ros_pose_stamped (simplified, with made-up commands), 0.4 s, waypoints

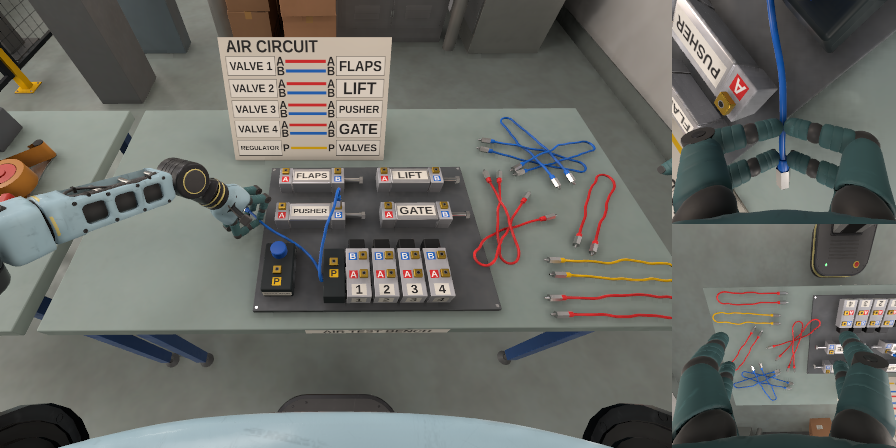R 366 -466 1203, 0 0 -100, 0 100 0, 112, tips 19 -66 131, 19 66 131, -19 66 131, -19 -66 131. L 543 185 852, 20 -40 -90, -67 61 -42, 0, tips 19 7 108, 19 -9 106, -19 -11 109, -19 10 107. Base. Head 0 57. Camera 125 -2 1479, 54 0 -84, 0 -100 0
right_pose: {position: {x: 0.3657, y: -0.4655, z: 1.2028}, orientation: {x: 0.000, y: -1.000, z: -0.001, w: 0.002}}
right_gripper: {position: 0.1117}
right_thumb: {thumb_x: 0.0186, thumb_y: -0.0659, thumb_z: 0.1312}
right_index: {index_x: 0.0186, index_y: 0.0657, index_z: 0.1312}
right_middle: {middle_x: -0.0186, middle_y: 0.0657, middle_z: 0.1312}
right_ring: {ring_x: -0.0186, ring_y: -0.0657, ring_z: 0.1312}
left_pose: {position: {x: 0.5430, y: 0.1854, z: 0.8521}, orientation: {x: -0.375, y: 0.898, z: -0.228, w: 0.018}}
left_gripper: {position: 0.0000}
left_thumb: {thumb_x: 0.0186, thumb_y: 0.0073, thumb_z: 0.1078}
left_index: {index_x: 0.0186, index_y: -0.0088, index_z: 0.1061}
left_middle: {middle_x: -0.0186, middle_y: -0.0113, middle_z: 0.1087}
left_ring: {ring_x: -0.0186, ring_y: 0.0100, ring_z: 0.1070}
base: {forward: 0.0000, left: 0.0000, turn_left: 0.000}
head: {pan: 0.000, tilt: 0.997}

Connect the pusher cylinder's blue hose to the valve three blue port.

right_pose: {position: {x: 0.3641, y: -0.4647, z: 1.2037}, orientation: {x: 0.000, y: -1.000, z: -0.001, w: 0.001}}
left_pose: {position: {x: 0.5221, y: 0.1500, z: 0.9723}, orientation: {x: -0.408, y: 0.827, z: -0.383, w: 0.049}}
left_thumb: {thumb_x: 0.0186, thumb_y: 0.0002, thumb_z: 0.1023}
left_index: {index_x: 0.0186, index_y: 0.0004, index_z: 0.0998}
left_middle: {middle_x: -0.0186, middle_y: 0.0021, middle_z: 0.0983}
left_ring: {ring_x: -0.0186, ring_y: -0.0013, ring_z: 0.0989}
base: {forward: 0.0000, left: 0.0001, turn_left: 0.000}
head: {pan: -0.002, tilt: 0.996}
